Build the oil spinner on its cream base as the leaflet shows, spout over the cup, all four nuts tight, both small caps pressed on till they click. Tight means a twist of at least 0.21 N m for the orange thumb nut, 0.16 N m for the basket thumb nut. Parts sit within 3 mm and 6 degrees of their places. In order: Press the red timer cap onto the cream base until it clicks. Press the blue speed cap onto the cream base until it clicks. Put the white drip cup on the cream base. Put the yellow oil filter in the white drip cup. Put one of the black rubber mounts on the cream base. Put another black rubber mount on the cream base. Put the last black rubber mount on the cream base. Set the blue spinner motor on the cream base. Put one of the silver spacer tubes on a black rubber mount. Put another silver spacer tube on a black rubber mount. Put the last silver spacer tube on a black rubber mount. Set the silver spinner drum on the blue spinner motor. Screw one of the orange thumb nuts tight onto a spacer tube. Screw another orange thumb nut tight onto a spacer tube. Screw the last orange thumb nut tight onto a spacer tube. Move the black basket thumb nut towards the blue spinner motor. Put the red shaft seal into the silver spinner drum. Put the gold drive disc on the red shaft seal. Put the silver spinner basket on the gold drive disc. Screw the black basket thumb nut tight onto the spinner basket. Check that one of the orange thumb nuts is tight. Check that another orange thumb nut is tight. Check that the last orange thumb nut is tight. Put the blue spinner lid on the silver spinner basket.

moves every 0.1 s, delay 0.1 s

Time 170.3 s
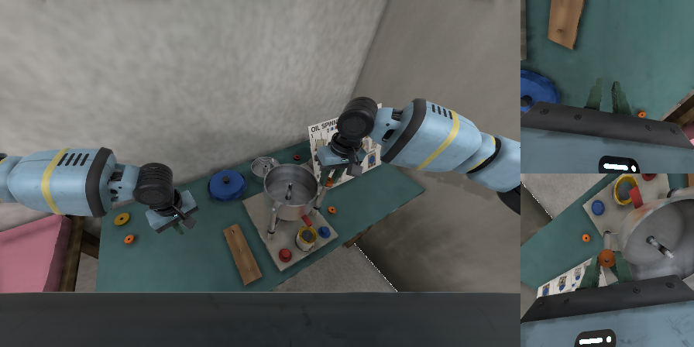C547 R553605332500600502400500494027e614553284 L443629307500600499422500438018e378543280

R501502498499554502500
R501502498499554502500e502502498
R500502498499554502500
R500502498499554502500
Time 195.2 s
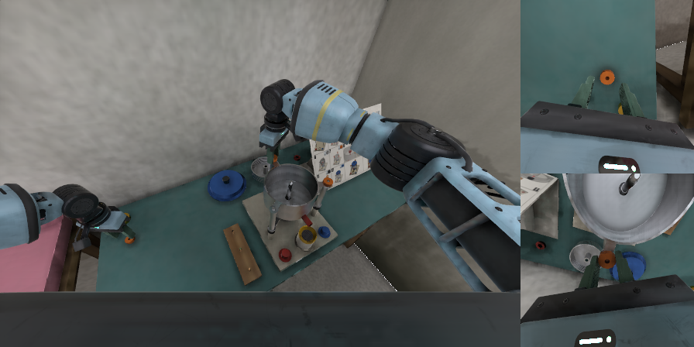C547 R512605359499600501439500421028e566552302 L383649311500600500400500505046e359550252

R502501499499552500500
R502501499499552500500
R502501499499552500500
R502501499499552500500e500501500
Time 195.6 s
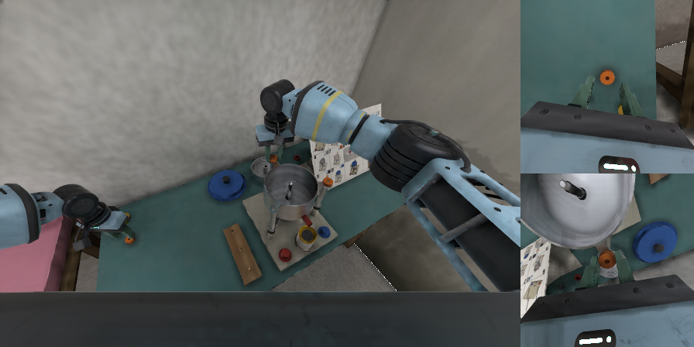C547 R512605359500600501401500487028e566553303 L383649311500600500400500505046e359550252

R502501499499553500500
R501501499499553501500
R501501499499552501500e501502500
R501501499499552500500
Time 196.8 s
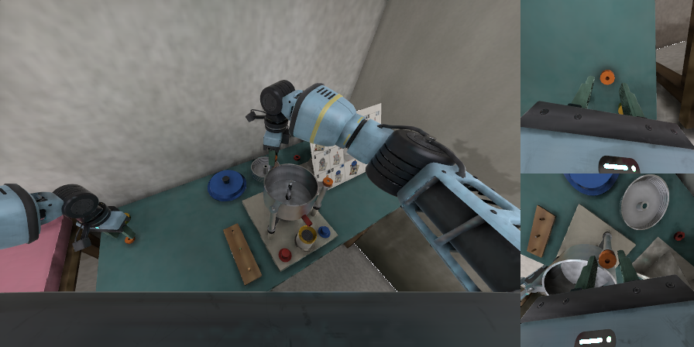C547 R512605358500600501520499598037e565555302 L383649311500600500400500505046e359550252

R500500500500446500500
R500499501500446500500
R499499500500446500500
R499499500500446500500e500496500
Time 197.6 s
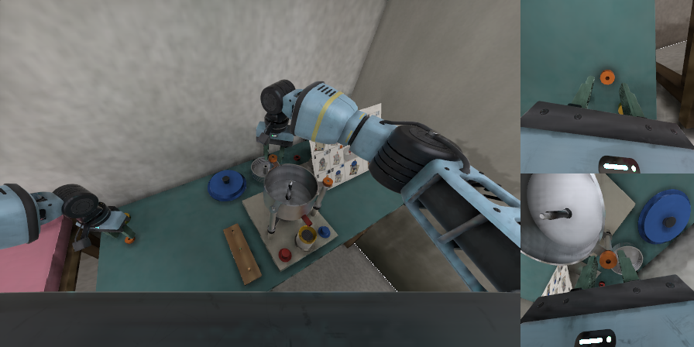C547 R512605358499600500401499513037e566553302 L383649311500600500400500505046e359550252

R500500500500446500500
R500500500500446500500
R499501500500446500500
R499500500501446500500e501496501
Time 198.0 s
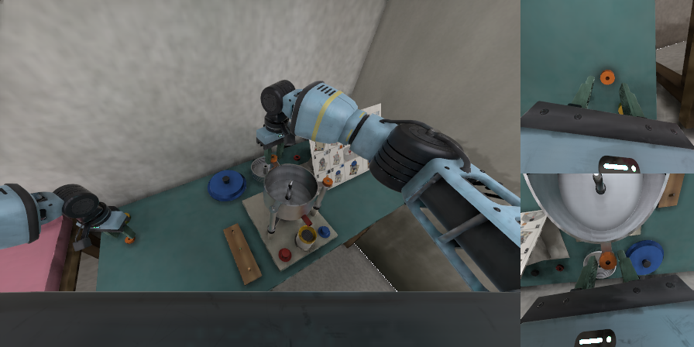C547 R512605358499600500423499436037e566552303 L383649311500600500400500505046e359550252

R500500500501446500500
R501499500500446500500
R500499500500446500500
R500500500500446500500
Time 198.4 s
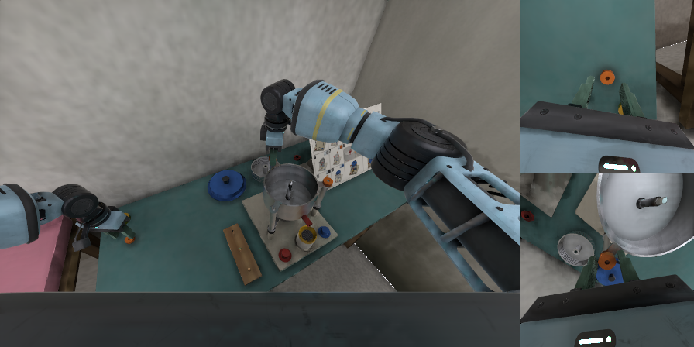C547 R512605358499600500494500400037e566551303 L382649311500600500400500505046e358550252

R500501500500446500500e500496500
R500500500501446500500
R500500500501446500500
R500500501500446500500
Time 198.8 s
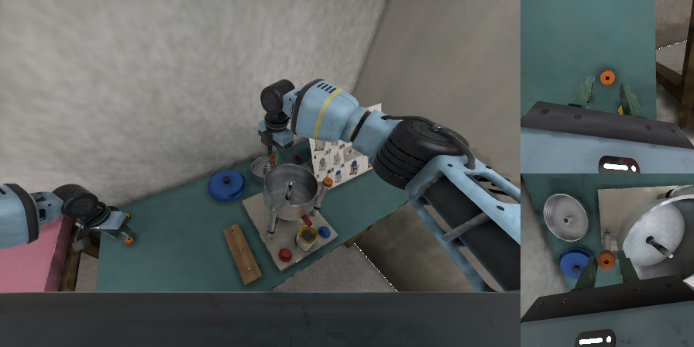C547 R512605358500600500569500428037e566550303 L383649311500600500400500505046e359550252

R499500501500446500500
R500500500500446500500e500497500
R500500499501446500500
R500499500501446500500
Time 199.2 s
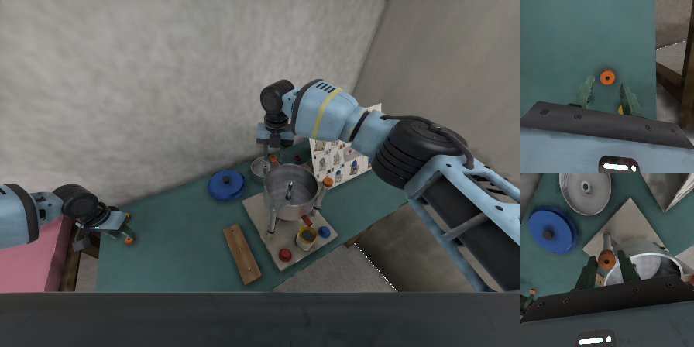C547 R512605358500600500600500502037e565550303 L383649311500600500400500505046e359550252

R500500500500450500500
R500500500500469500500
hold
hold
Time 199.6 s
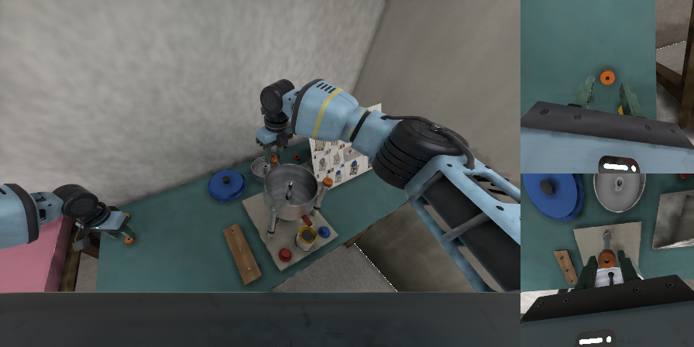C547 R512605358500600500582500557037e566550303 L383649311500600500400500505046e359550252

R500500500500500500500
hold
R500500500500504500463
R500500500500523500500e500497500
R500500500500543500500
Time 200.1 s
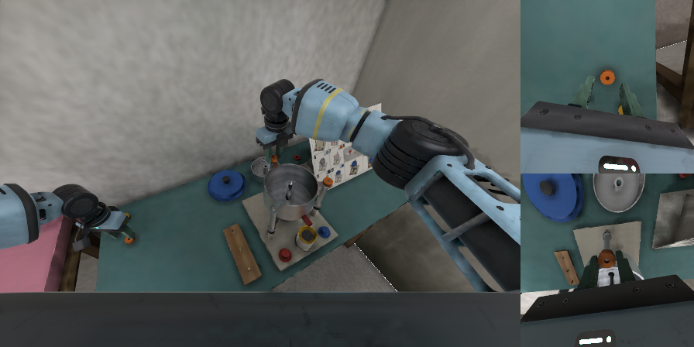C547 R512605358500600500586500551029e566550303 L383649311500600500400500505046e359550252

R500501500500552500500
R501501500500554500500
R501501500499554500500e500499500
R501501500499554500500
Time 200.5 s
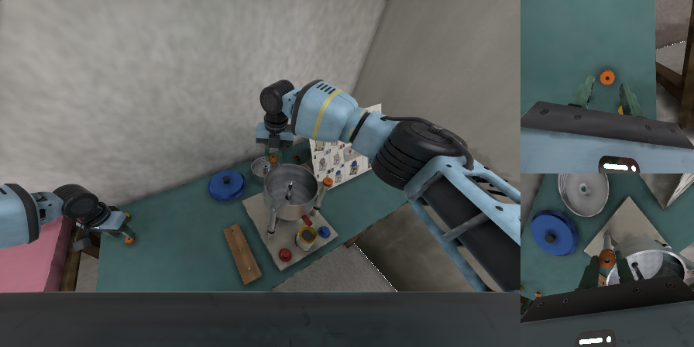C547 R512605358500600500597500476029e566551303 L383649311500600500400500505046e359550252

R501500500500555500500
R502500500500555500500
R502501500500554500500e501500500
R502501500500554500500
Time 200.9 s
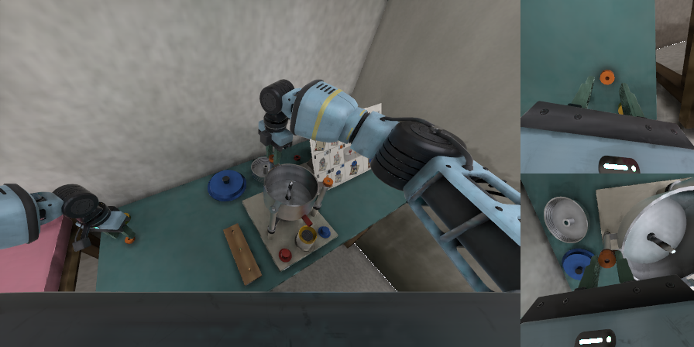C547 R512605358500600500548500412029e566551302 L383649311500600500400500505046e359550252

R502501500500554500500
R502501499500554500500
R502501499499554500500e502500499
R502501499499554500500
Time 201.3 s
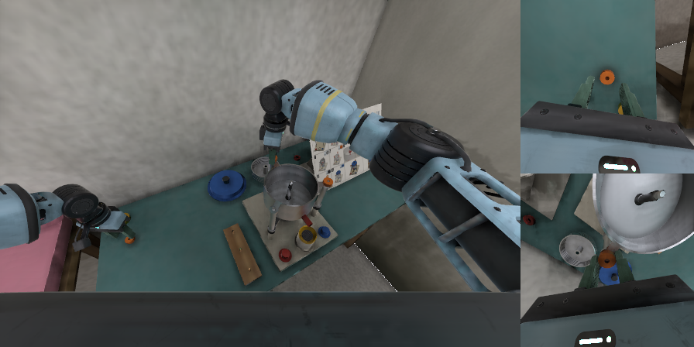C547 R512605358500600500469500405029e565552302 L383649311500600500400500505046e359550252

R502501499499555500500
R502501499499555500500
R502501499499554500500e502501499
R502501499499554501500
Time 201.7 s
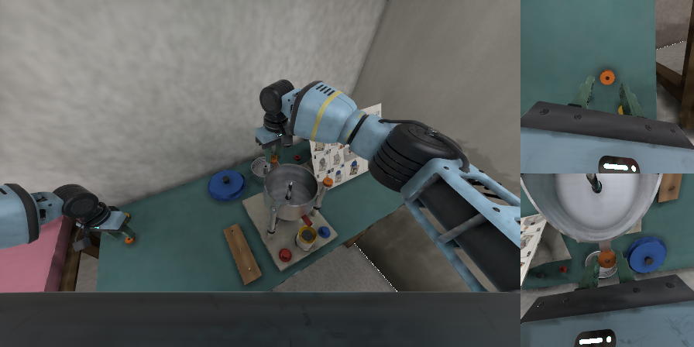C547 R512605359500600500409500459029e565552302 L383649311500600500400500505046e359550252

R501501498499554501500
R501501498499554500500
R501500498499554500500e501500500
R501500498499554501500
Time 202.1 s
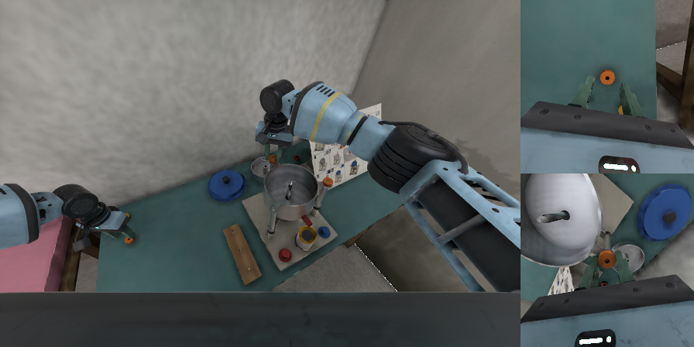C547 R512605359500600501408500539029e565553302 L383649311500600500400500505046e359550251

R501500498499554501500
R501500498500554500500
R501500499500554500500e500501500
R500500499499554500500
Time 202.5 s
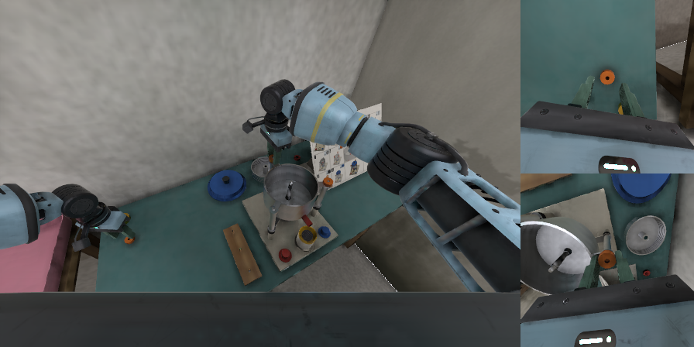C547 R512605358500600501466499594029e565554302 L383649311500600500400500505046e359550251

R500501499500554500500
R500501499500547500514
R501501499500509500509e501499500
R501500500500468500500
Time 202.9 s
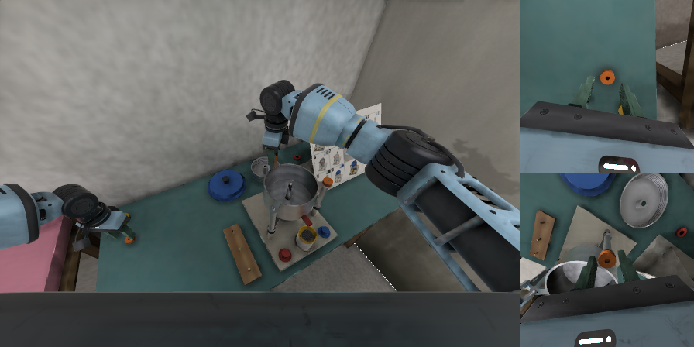C547 R512605358500600500533500594043e565555302 L383649311500600500400500505046e359550252

R500499500500449501500
R499500500500446500500
R500500501500446500500e501495501
R500500500500446500500
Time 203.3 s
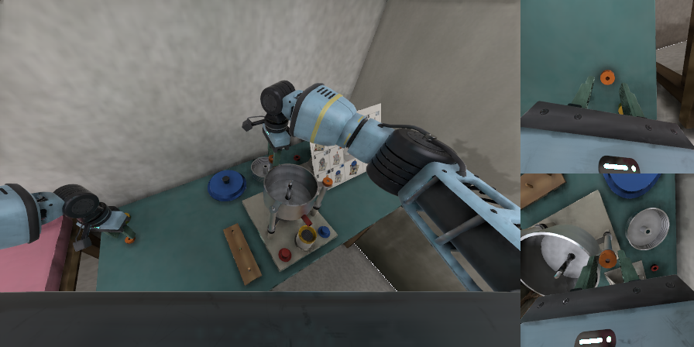C547 R512605358500600500461500592038e565555302 L383649311500600500400500505046e359550252

R500500500500446500500
R500499500500446500500
R500500500500446500500e500496500
R500501500500446500500
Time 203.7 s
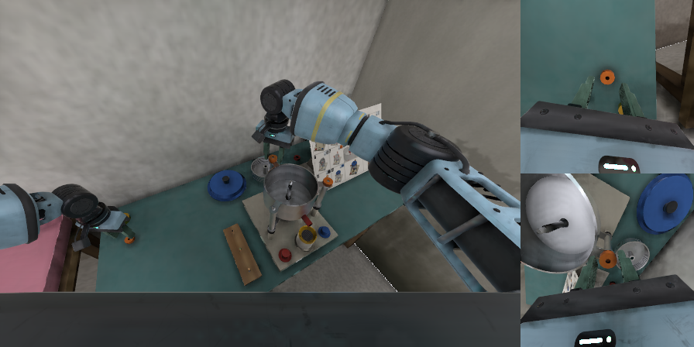C547 R512605358499600500406499533038e565553302 L382649311500600500400500505046e358550251

R500500500500446500500
R500500500500446500500
R500500500501446500500e500497501
R499500500501446500500
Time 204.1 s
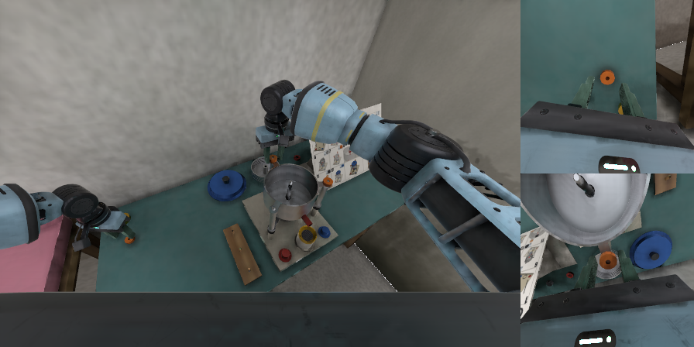C547 R512605358499600500411499454038e565553303 L383649311500600500400500505046e359550252

R499499500500446500500
R499500500500446500500
R500500500500446500500e501497500
R501501500500446500500
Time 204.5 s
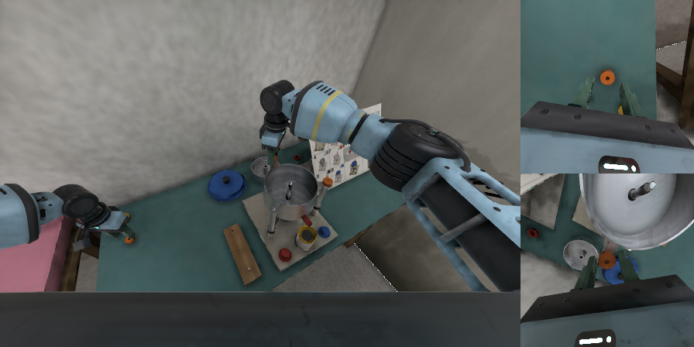C547 R512605358499600500474500404038e565552303 L383649311500600500400500505046e359550252

R501500500500446500500
R501500500500446500500
R500500500501446500500e501496500
R500500500501446500500
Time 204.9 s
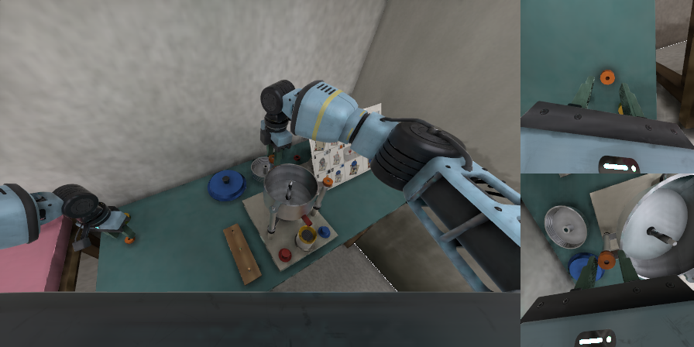C547 R512605358499600500553500415038e566551303 L383649311500600500400500505046e359550252

R500499500500446500500
R500501500500446500500
R499500500500446500500
R500500500500446500500e501497500
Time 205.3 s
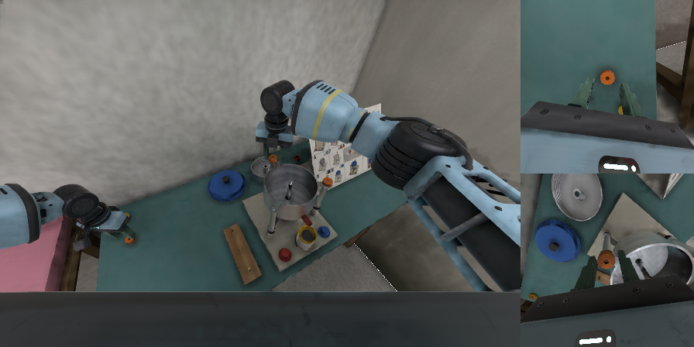C547 R512606359500600500598500481038e566551303 L383649311500600500400500505046e359550252

R500500500501446500500
R501500500501450500500
R500500500500469500500
R500500500500489500500
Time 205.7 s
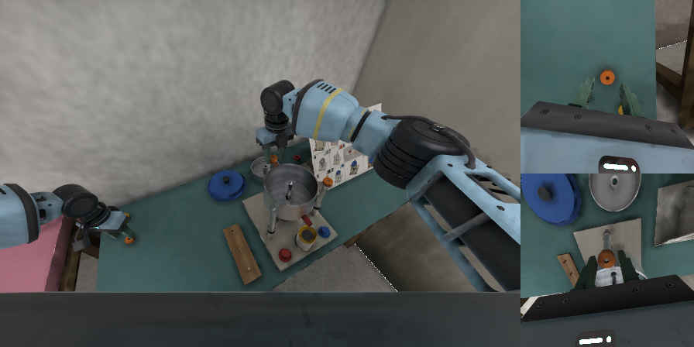C547 R512605358500600500585500553038e566550303 L382649311500600500400500505046e359550252

hold
hold
R500500500500523500462
R500501500500546500500e500498500
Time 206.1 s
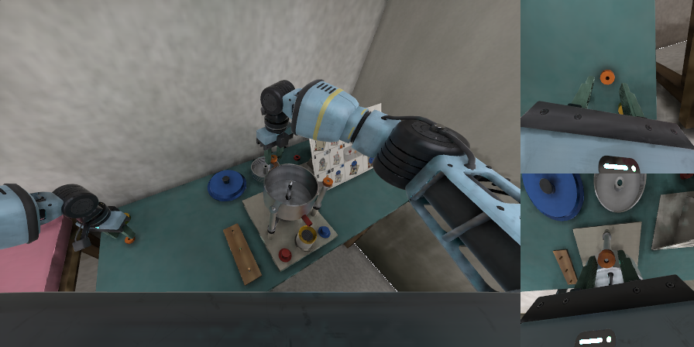C547 R512605358500600500585500553038e566550303 L383649311500600500400500505046e359550252

R500501500499554500500
R501501501499554500500
R502501501500554500500
R502501502500555500500e501500500
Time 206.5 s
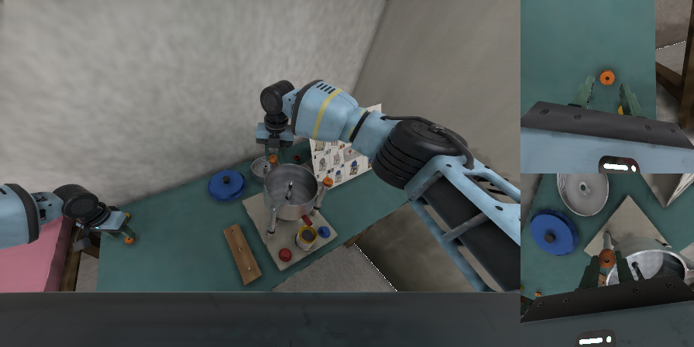C547 R512605358500600500597500476028e566551303 L383649311500600500400500505046e359550252

R502501501500555500500
R502501501500554500500
R503500501500554500500
R503500500500555500500e501500500
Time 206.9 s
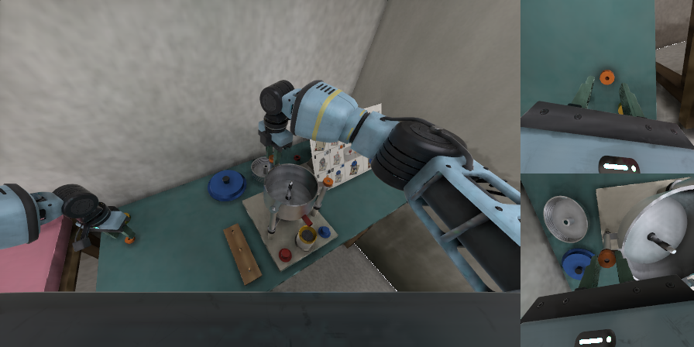C547 R512605358499600500548500412028e566551303 L383649311500600500400500505046e359550252

R503500500499555500500
R503500499499554500500
R503500499499554499500e501500500
R503500499499554499500
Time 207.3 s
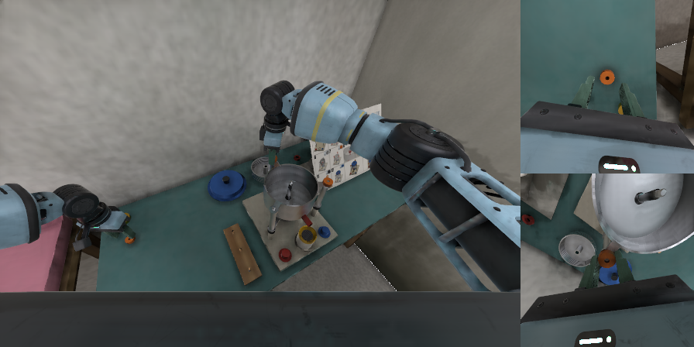C547 R512606359499600501468500405028e566552302 L383649311500600500400500505046e359550252

R503500498499554500500
R503500498499555500500
R502500498498554500500e500500499
R502500498498554500500
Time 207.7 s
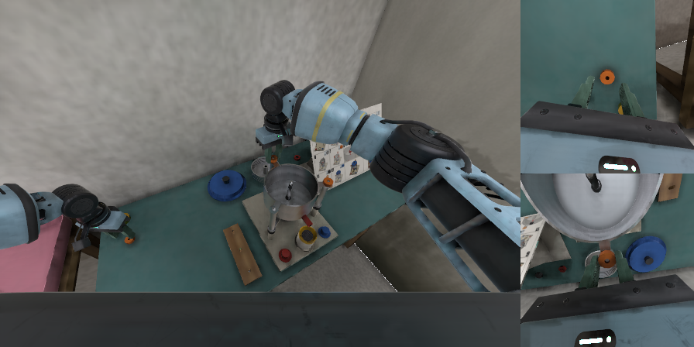C547 R512605359499600501409499459028e566553302 L383649311500600500400500505046e359550251

R501500499499554500500
R501500499499554500500
R501500499499555500500e500500500
R501500499499554500500
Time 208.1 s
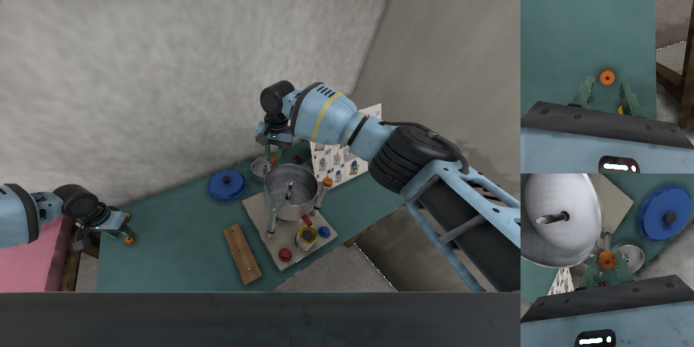C547 R512605358499600501408499539027e566553302 L383649311500600500400500505046e359550252

R501500499499554500500
R501500499499554500500
R502500499499554500500e501501500
R502500499499554501500
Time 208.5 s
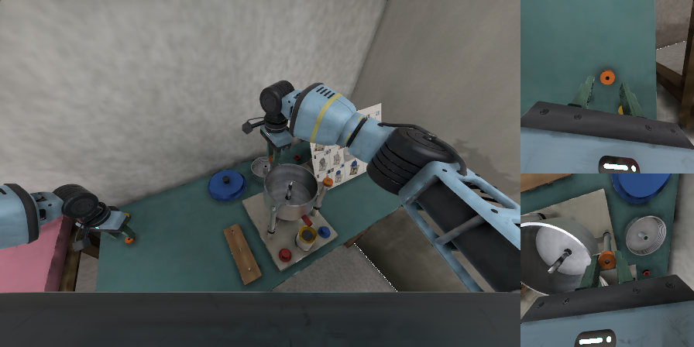C547 R512605358500600501466499594027e565554302 L383649311500600500400500505046e359550252

R502500499499555500500
R502500499499547500514
R502500499500509500510
R502500499500468500500e501496500
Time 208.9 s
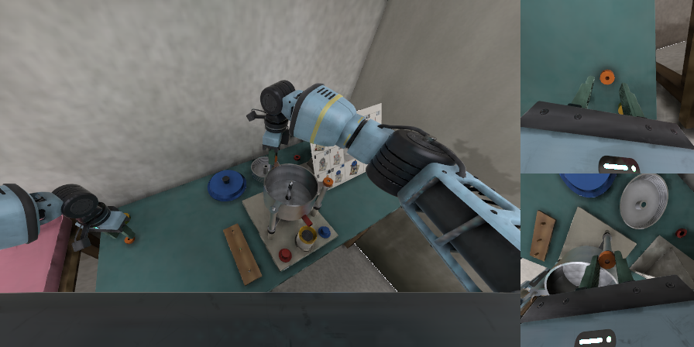C547 R512605358499600501533500594027e565555302 L383649311500600500400500505046e359550251

R502500499500449500500
R502500499500445500500
R501500499500444500500
R499500500500445500500e500495501
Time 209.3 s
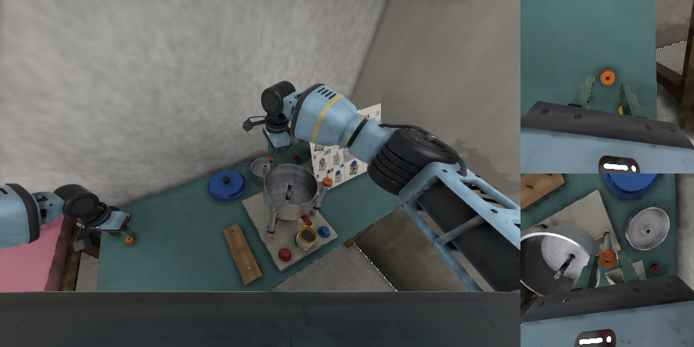C547 R512606358499600500461500592037e566555302 L383649311500600500400500505046e359550252

R499500500501446500500
R500500501501446500500
R500500500500446500500
R500500500500446499500
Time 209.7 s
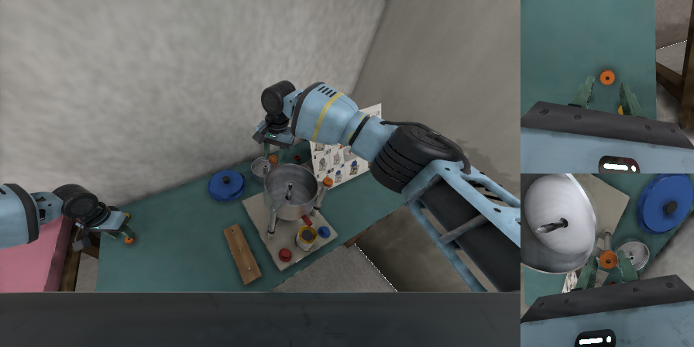C547 R512605358499600500406499533037e566553302 L382649311500600500400500505046e359550252

R500500500500446499500e499495500
R500500500500446500500
R500500500500446500500
R500501500500446500500
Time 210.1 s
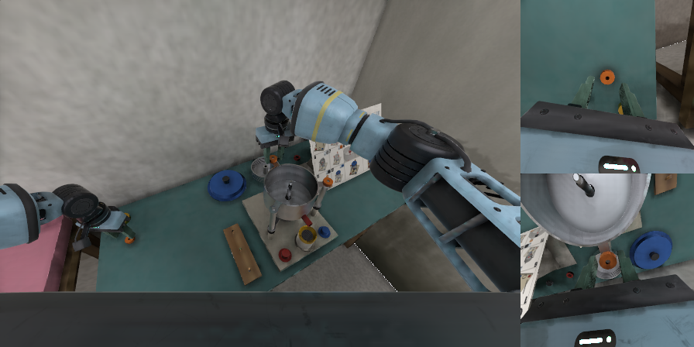C547 R512606358499600500411499453037e566552303 L383649311500600500400500505046e359550252

R499500500500446500500e501497499
R500500500501447500500
R500499500501446500500
R500501500500446500500
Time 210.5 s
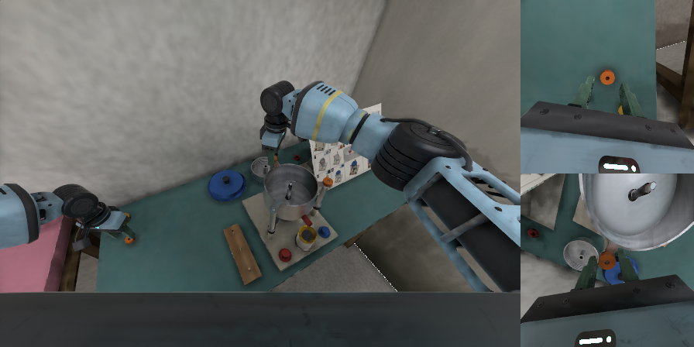C547 R512606358500600500473500404037e566552303 L383649311500600500400500505046e359550252

R500501500500446500500e499497500
R500500500500446500500
R500499500500446500500
R500501500500446500500
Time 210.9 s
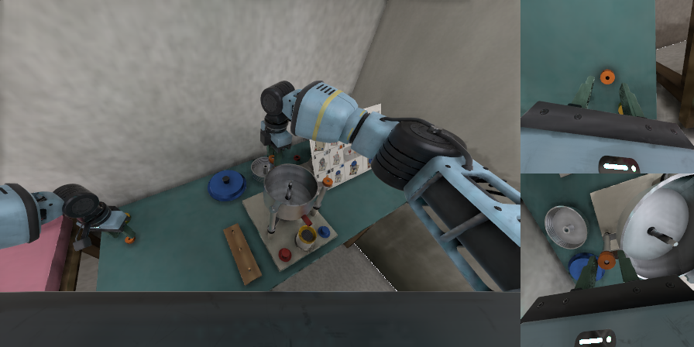C547 R512606359500600500553500415037e566551303 L383649311500600500400500505046e359550252

R500500500501446500500e501497501
R500500500501446500500
R500499500500446500500
R500500500500446500500
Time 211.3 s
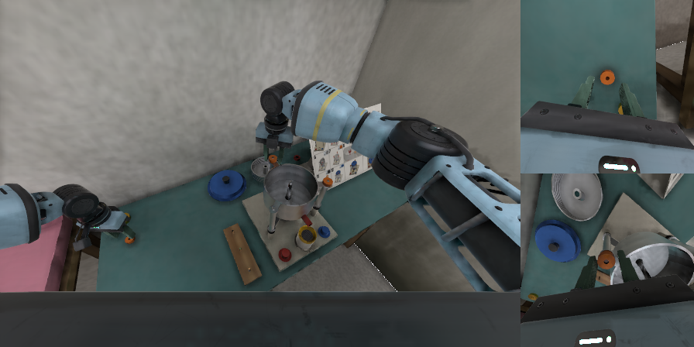C547 R512606358500600500598500481037e566551303 L383649311500600500400500505046e359550252

R500500500500446500500e501497500
R500500500500450500500
R500499501501469500500
hold
